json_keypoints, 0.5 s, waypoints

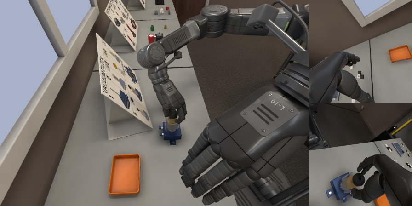R 510 -272 981, 0 0 -100, -21 98 0, 45, tips 15 17 124, 24 77 125, 6 76 125, -10 41 66, -22 39 59. L 583 -15 1201, 0 0 -100, -100 0 0, 96, tips 15 12 123, 21 -106 124, 4 -106 125, -13 -107 122, -28 -104 102. Camera 716 47 1457, -26 -62 -74, -91 42 -3
{"right": {"points": [509.5, -272.7, 1100.6, 516.8, -303.9, 980.6, 503.1, -240.8, 980.7], "thumb": [15.1, 16.9, 124.0], "index": [24.0, 76.5, 125.5], "middle": [6.1, 76.5, 125.0], "ring": [-9.5, 40.5, 65.8], "little": [-21.7, 39.0, 59.1]}, "left": {"points": [583.3, -15.5, 1320.5, 525.5, -15.3, 1200.4, 641.5, -15.3, 1200.6], "thumb": [15.0, 12.0, 123.1], "index": [21.1, -105.6, 124.2], "middle": [4.0, -106.2, 125.3], "ring": [-12.6, -106.9, 121.5], "little": [-28.1, -104.4, 102.2]}}

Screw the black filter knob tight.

{"right": {"points": [510.9, -271.9, 1101.0, 533.6, -294.6, 981.0, 488.2, -248.5, 981.1], "thumb": [15.2, 16.9, 124.0], "middle": [6.1, 77.0, 124.9], "ring": [-9.5, 40.5, 65.9], "little": [-21.6, 39.0, 59.2]}, "left": {"points": [583.5, -14.9, 1320.2, 525.6, -14.7, 1200.2, 641.6, -14.7, 1200.3]}}
